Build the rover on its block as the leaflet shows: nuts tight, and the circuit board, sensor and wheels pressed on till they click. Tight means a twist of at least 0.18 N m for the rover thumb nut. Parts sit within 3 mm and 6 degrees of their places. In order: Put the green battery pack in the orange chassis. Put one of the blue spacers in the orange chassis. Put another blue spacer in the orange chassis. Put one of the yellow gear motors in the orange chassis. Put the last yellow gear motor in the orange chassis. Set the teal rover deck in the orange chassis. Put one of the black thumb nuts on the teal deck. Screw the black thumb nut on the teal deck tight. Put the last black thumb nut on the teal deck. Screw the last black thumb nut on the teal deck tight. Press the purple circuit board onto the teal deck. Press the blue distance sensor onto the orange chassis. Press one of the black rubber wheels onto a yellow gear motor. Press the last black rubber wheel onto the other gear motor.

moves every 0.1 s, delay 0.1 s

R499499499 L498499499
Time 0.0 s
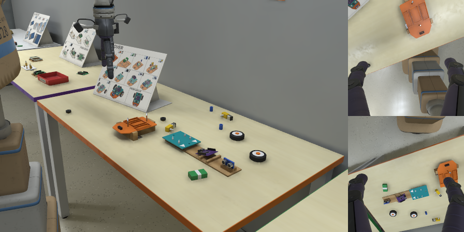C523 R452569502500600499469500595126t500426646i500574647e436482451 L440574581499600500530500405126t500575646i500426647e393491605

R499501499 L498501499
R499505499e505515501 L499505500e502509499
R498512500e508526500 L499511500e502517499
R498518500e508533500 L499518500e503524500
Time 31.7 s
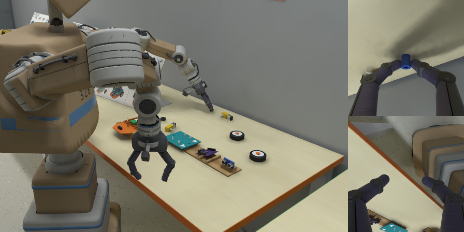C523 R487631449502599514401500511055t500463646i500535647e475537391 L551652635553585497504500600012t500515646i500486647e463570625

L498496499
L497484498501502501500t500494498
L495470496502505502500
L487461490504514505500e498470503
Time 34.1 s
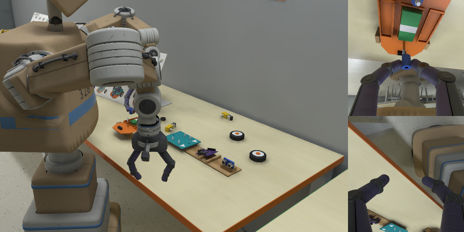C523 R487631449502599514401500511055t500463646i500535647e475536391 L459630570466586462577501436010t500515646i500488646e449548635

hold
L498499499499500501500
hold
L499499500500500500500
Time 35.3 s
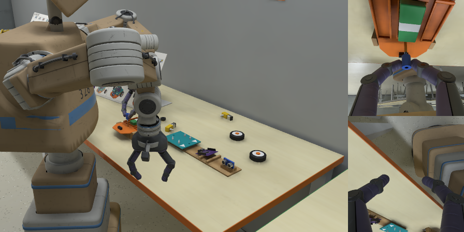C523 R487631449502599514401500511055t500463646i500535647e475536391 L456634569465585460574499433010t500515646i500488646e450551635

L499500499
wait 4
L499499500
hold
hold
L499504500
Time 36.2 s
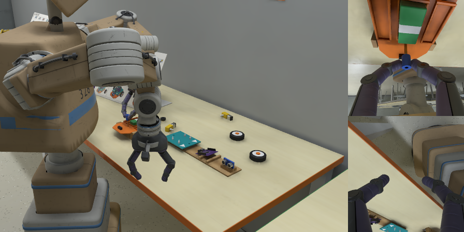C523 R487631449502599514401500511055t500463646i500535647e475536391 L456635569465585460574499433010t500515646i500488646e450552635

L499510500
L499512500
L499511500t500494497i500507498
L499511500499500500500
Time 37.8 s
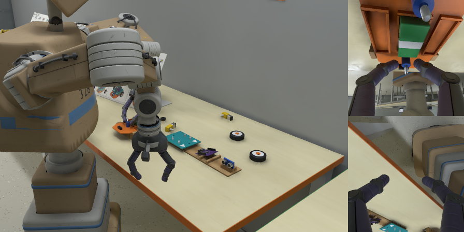C523 R487631449502599514401500511055t500463646i500535647e475536391 L458640571466585460574498433025t500521646i500480647e451555635

L531473508511496493500t500504500i500496500e510475488
L542482508514495491500e520474480
L550492510515495490500t500504500i500495500
L554498511515494490500
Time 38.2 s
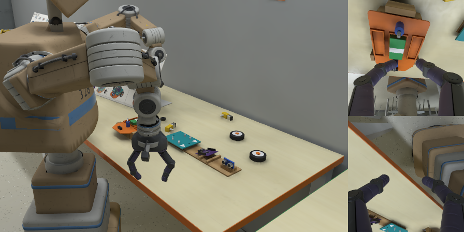C523 R487631449502599514401500511055t500463646i500535647e475536391 L473632575477593473578501437033t500525646i500476647e454546631

L554501511516494489500t500503500i500497500
L545509509515495489500
L535517507513495489500
L522520505509496492500
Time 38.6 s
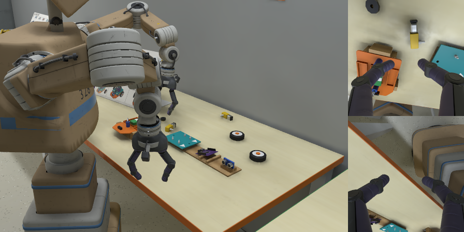C523 R487631449502599514401500511055t500463646i500535647e475536391 L495634580492599492583502444039t500529646i500472647e465542621

L512517503506497494500
L505510502504499496500
hold
hold
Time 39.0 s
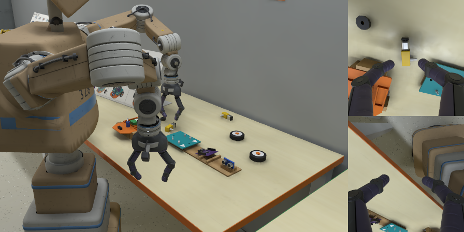C523 R487631449502599514401500511055t500463646i500535647e475536391 L500641581499600500585501447040t500529646i500472647e470545616

hold
R501496509508495501500t500498500i500503500 L499508500
R504494520516489503500t500495500i500506500 L499517500
R507492530524483506500 L498519499
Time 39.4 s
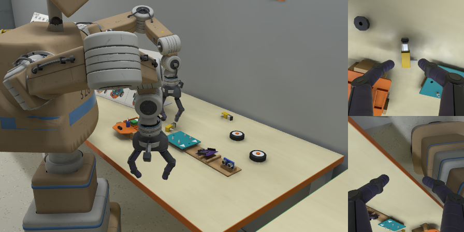C523 R487630452500598521400499506058t500462646i500537647e474537389 L500643581500600500585500447040t500529646i500472647e470546616

R509491537530479507500t500495500i500505500 L499516500
R511489541534478506500t500495500i500505500 L499514500
R511489542536478505500t500495500i500506500 L499512500t500494500i500506500
R510489543537479504500t500495500i500506500e517531513 L498507500
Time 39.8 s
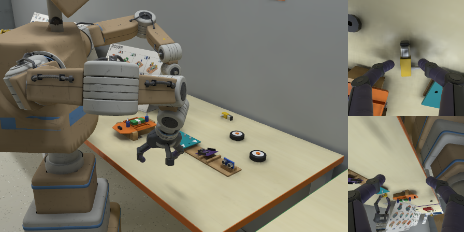C523 R490626466482583552403493478069t500456646i500542647e474547385 L500650581499600500585501447040t500529646i500472647e472551615

R510490544539481502500t500495500i500506500e519535520 Lt500494500i500506500
R509491544540485500500t500495500e517545522 Lt500494500i500506500
R508492543540488499500i500503500 Lt500494500i500506500
R507492538537492498500 Lt500494500i500506500
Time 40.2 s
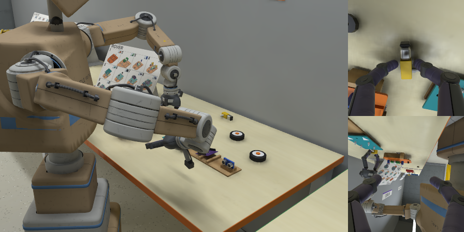C523 R495621487459539582414513451083t500449646i500549647e481562392 L500652581500600500585500447023t500520646i500480647e472552615

R506494534533495498500 Lt500494500i500506500
R504495526525498499500 Lt500497500i500503500
R502497517518499499500 L499497500499499500500t500494497i500510496
R500498509510500500500 L499486497497496499500t500488494i500519491
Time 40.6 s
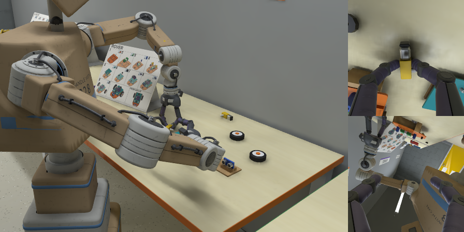C523 R498617499453505588419536454085t500449646i500550647e485581403 L500652581500600500585500447016t500516647i500483648e472552615

L498475492494492499500t500484492i500525487e492487507
R498498501501501500500 L496474482487482497500i500524489
L494479472480472496500t500484493
L493483467475466497500
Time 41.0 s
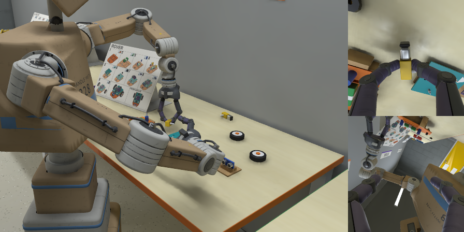C523 R498617501453499588419539457085t500449646i500550647e484586406 L499643575505599486593491465013t500515646i500485646e467548620

L493483465473465498500
L494483464471465501500
L494484465470468503500
L494484464468469506500
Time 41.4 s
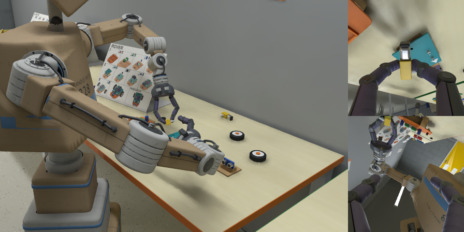C523 R498617501453499588418539457085t500449646i500550647e484586406 L497637559520587456597487519013t500515646i500485646e456555632

L494484465467471508500e478522513
L494484464465473511500e482521510
L493484463463476513500
L493484463462479514500
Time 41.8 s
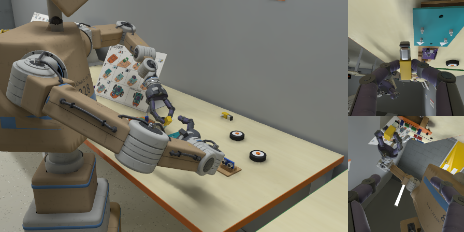C523 R498617501453500588418539457085t500449646i500550647e484586406 L495629543534563430580519556013t500515646i500485646e447564638

L494484465462481515500
L494485465462485517500
L494486464461488518500
L495488467464491517500
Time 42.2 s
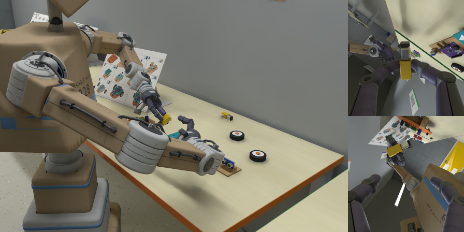C523 R498617501453500588418539457085t500449646i500550647e484586406 L493622528542530414555566550013t500515646i500485646e445577637

L495489471468493515500e509538479
L496491477475495511500
L497494485484496507500
L497496492491498504500
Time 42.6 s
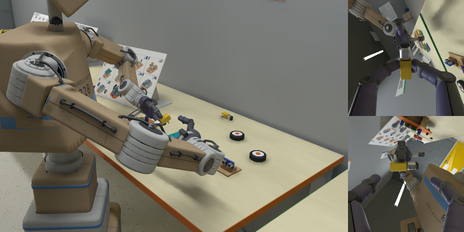C523 R498617501453499588418539457085t500449646i500550647e484586406 L492617517547503412536591522013t500515646i500485646e448591629

L498498497
L499499499
hold
hold
B500502506
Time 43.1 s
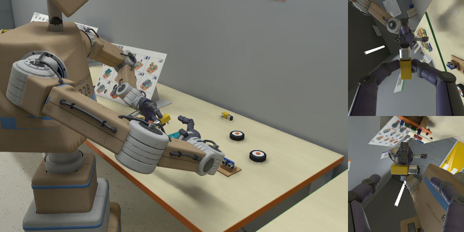C523 R498617501453499588418539457085t500449646i500550647e484586406 L492616516548500412533593518013t500515646i500485646e448595627

B500505518
B501509532
B501512545
B500516556
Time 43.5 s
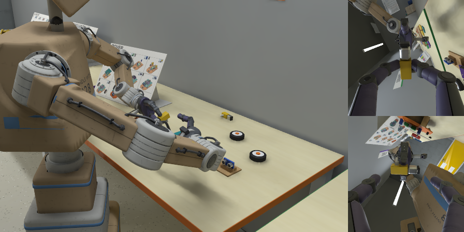C523 R498617507449499586421539453085t500449646i500550647e489586412 L491616522552500415532593520013t500515646i500485646e441595631

B500518565
B500520571
B500521577
B500521576
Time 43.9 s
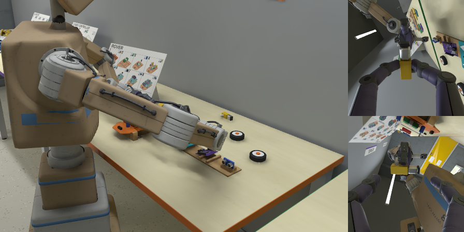C523 R496617527436499577429539441085t500449646i500550647e504586436 L487616541565500424529593524013t500515646i500485646e416595642

B500521574
B500520571
B501518564
B501515555
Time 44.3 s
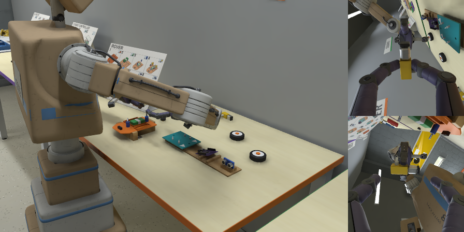C523 R485617558419499558446539425085t500449646i500550647e515586467 L473616569582500443522593531013t500515646i500485646e384595649

B500513546
B500509532
B500505518
hold
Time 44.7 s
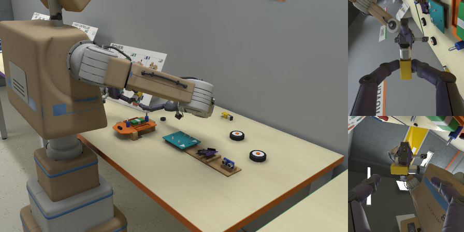C523 R477617574411500547457539418085t500449646i500550647e519586487 L463616583589499454518593533013t500515646i500485646e364595650

hold
hold
hold
R491499504
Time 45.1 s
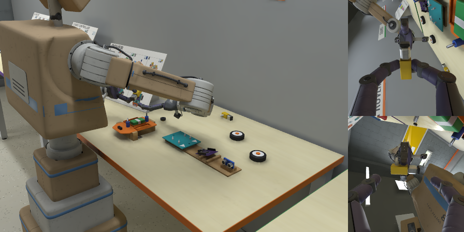C523 R476617574411499546458539418085t500449646i500550647e519586489 L463616583589500455517593534013t500515646i500485646e363595650

R484499508500499501500
R482499509
R484499508
R485498506
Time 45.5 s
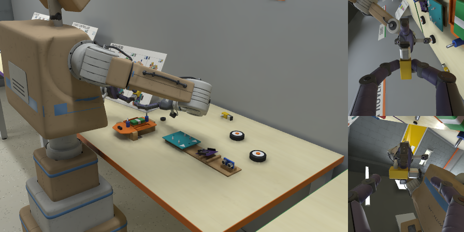C523 R471618577411499545458538418085t500449646i500550647e518587491 L463616583589500455517593534013t500515646i500485646e363595650

R487498505t500508500i500495500
R492498503t500514500i500489500
Ri500489500
Ri500489500
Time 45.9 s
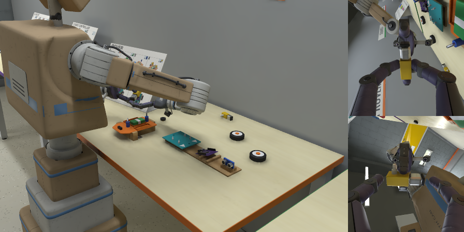C523 R466617580411499545458538418073t500456646i500546647e517588493 L463616583589500455517593534013t500515646i500485646e363595650

Rt500499500i500495500
Rt500503499i500495499
Rt500511498i500486497
Rt500518497i500477495
Ri500477495 Lt500488495i500518492
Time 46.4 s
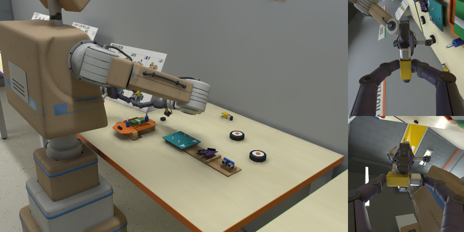C523 R466617580411499545458538418058t500462646i500537646e517588493 L463616583589500455517593534013t500515646i500485646e363595650

Rt500519496i500474494 Lt500496499i500506498
Lt500501500i500499500
Lt500503500i500497500
Lt500505500i500495500
Lt500513500i500488500
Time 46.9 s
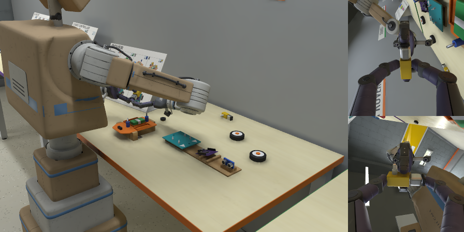C523 R466617580411499545458538418058t500463646i500538646e517588493 L463616583589500455517593534016t500516646i500483647e363595650

Lt500510500i500490500
hold
Li500498500
hold
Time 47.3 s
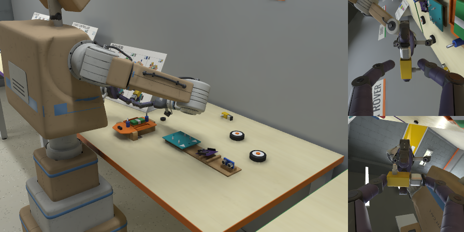C523 R466617580411499545458538418058t500463646i500538646e517588493 L463616583589500455517593534039t500528646i500472647e363595650

R501499498499500499500 L498499500
R508500493495501496500 L489499505501500500500
R515502488489501492500 L478499511503501501500t500501500i500499500
R511505487479502485500 L473500517512502504500
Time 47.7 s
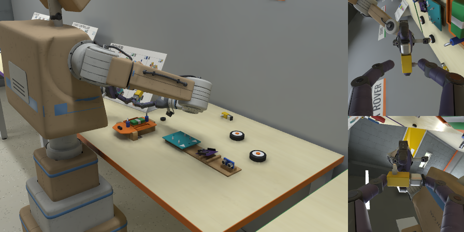C523 R469618578411505546458535416058t500463646i500538646e518586492 L460616585589500455517592535039t500528646i500472647e361594650

R504508489470504478500 L473502521522504507500t500503500i500497500
R500510490466507474500 L472504525531506510500t500502500
R498511490466509472500 L472506528535508512500t500503500i500497500
R497512490468512471500 L473506529536511513500
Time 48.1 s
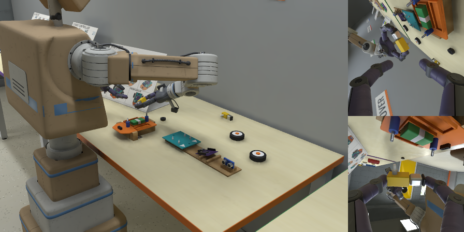C523 R471623574423549541458510410058t500463646i500538646e523567490 L448619595585526454511577563045t500531646i500470647e347579653

R498513490470515469500 L472506530536513514500t500503500i500497500
R498513490473517469500e477455543 L472507530535516515500
R497512491474519468500 L472507530534519516500t500503500i500497500
R497512492476518470500 L473506530532521517500
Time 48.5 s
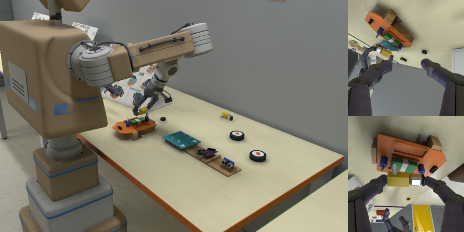C523 R471631570462589524439495421058t500463646i500538646e518548502 L436623607568562461516539591050t500534646i500467647e338566653

R497512494479516473500 L473506531530523518500t500502500i500497500
R497513495485512480500 L473506530528525519500i500498500e532478511
R497514496491507488500 L474506528525526519500e537477508
R498510497496503495500 L478505524521524518500
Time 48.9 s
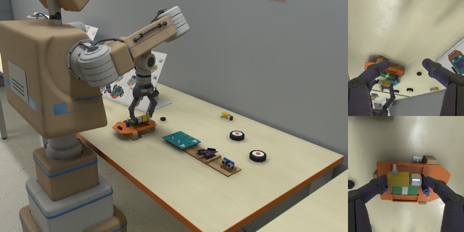C523 R471637568498600503423500437058t500463646i500538646e501539524 L423628620539589474542508590055t500536646i500464647e345558655

L481504521518521517500
L485503516513516513500
R498498499500500500500 L490502510509511509500e520486501
L495500505505506505500
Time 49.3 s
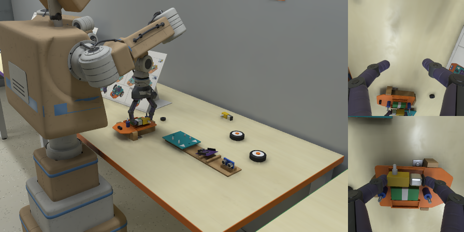C523 R471640567500600500422500438058t500463646i500538646e498541528 L415630629516598487563500578055t500536646i500464647e357552657

L498499501
hold
hold
hold
R500499498
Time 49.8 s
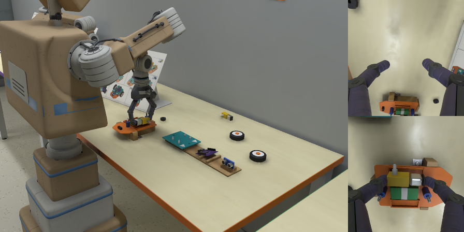C523 R471639568500600500422500438058t500463646i500538646e497540528 L414631630511599490567500574055t500536646i500464647e360549657

hold
L499498498
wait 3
R500500499
R499502499500500499500
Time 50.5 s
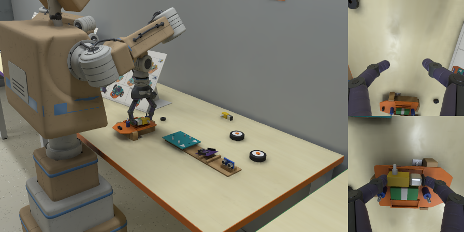C523 R471640567500600500422500438058t500463646i500538646e497541528 L414631630511599490567500574055t500536646i500464647e360549657

R499504499
R499505498501500499500
R500505498501500499500
R500505498
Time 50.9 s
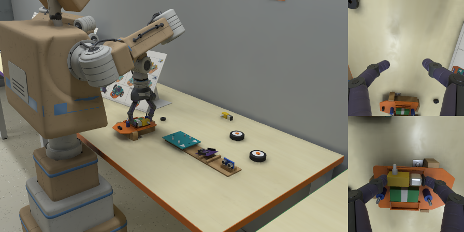C523 R471641568501600500422501438058t500463646i500538646e497542529 L414631630511599490567500574055t500536646i500464647e360549657

R500505499
hold
hold
R500499499
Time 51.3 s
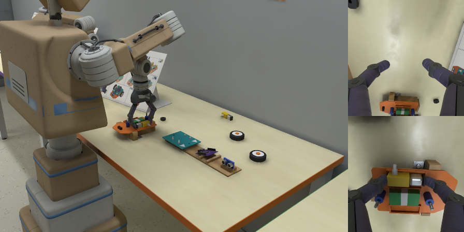C523 R471643568502600501422502438058t500463646i500538646e497543529 L414631630511599490567500574055t500536646i500464647e360549657

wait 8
Rt500510499i500485498
Rt500501500i500498500
Rt500498500i500502500
Rt500496500i500504500
Rt500493500i500507500
Rt500493500
Rt500496500i500503500
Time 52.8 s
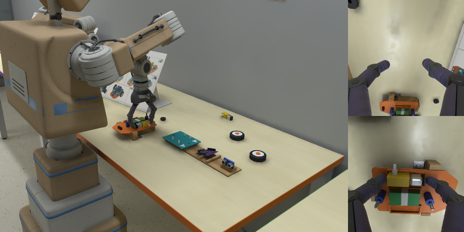C523 R471643568502600501422502438070t500457646i500544647e497543529 L414631630511599490567500574055t500536646i500464647e360549657

hold
R500493498
R501483496
R506478488501501501500
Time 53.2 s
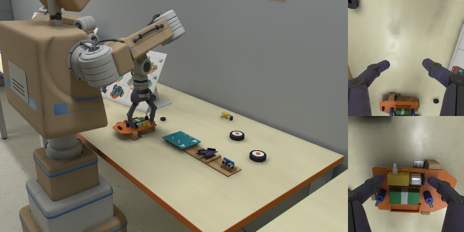C523 R471642567502600501422502438074t500454646i500545647e497543529 L414631630511599490567500574055t500536646i500464647e360549657

R515483473502503502500
R524489459503505502500
R528492452503506503500
R529492449503506503500e533494442
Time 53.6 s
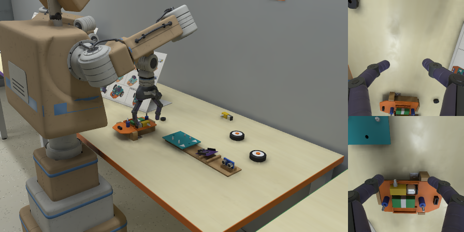C523 R478635555500600505419503442074t500454646i500545647e506538517 L414631630511599490567500574055t500536646i500464647e360549657

R530492449503506503500e528495436
R528493453503505503500e521499437
R525494458502504503500
R519495466501504502500
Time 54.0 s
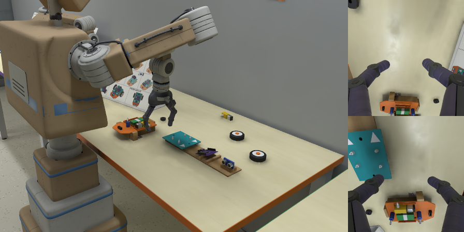C523 R491633535496599510414502449074t500454646i500545647e518536490 L414631630511599490567500574055t500536646i500464647e359549657

R514496475501503502500
R508498485501502501500
R504499493
hold
